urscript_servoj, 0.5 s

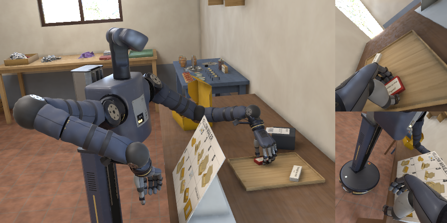R joints 23 114 -44 125 -40 63 80, 271 -359 914, 0 0 -100, -17 99 0, 42, tips 15 18 124, 21 75 126, 4 75 125, -12 75 121, -28 78 109. L joints 41 36 -34 83 67 -71 -31, 603 213 801, 1 0 -100, -61 79 0, 40, tips 15 -17 125, 21 -71 126, 4 -72 126, -13 -70 122, -28 -74 110. Torso joints 632. Base. Camera 691 -1257 1517, -32 90 -31, 95 32 -6
servoj([0.3989, 1.9885, -0.7593, 2.1831, -0.6937, 1.0959, 1.3953]) # right
rq_move(143) # right
set_thumb([0.015, 0.018, 0.124]) # right
set_index([0.021, 0.075, 0.126]) # right
set_middle([0.004, 0.075, 0.125]) # right
set_ring([-0.012, 0.075, 0.121]) # right
set_little([-0.028, 0.078, 0.109]) # right
servoj([0.7232, 0.6275, -0.5927, 1.4517, 1.1697, -1.2327, -0.5329]) # left
rq_move(149) # left
set_thumb([0.015, -0.017, 0.125]) # left
set_index([0.021, -0.071, 0.126]) # left
set_middle([0.004, -0.072, 0.126]) # left
set_ring([-0.013, -0.070, 0.122]) # left
set_little([-0.028, -0.074, 0.110]) # left
set_torso([0.632])
set_base([0.000, 0.000, 0.0000])

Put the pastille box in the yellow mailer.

rq_move(144) # right
set_thumb([0.015, 0.018, 0.125]) # right
servoj([0.7545, 0.6505, -0.5744, 1.5144, 1.1614, -1.2872, -0.4284]) # left
rq_move(196) # left
set_thumb([0.016, -0.040, 0.120]) # left
set_index([0.021, -0.061, 0.123]) # left
set_middle([0.004, -0.066, 0.124]) # left
set_ring([-0.012, -0.069, 0.122]) # left
set_little([-0.028, -0.068, 0.110]) # left
set_base([0.000, 0.000, -0.0003])
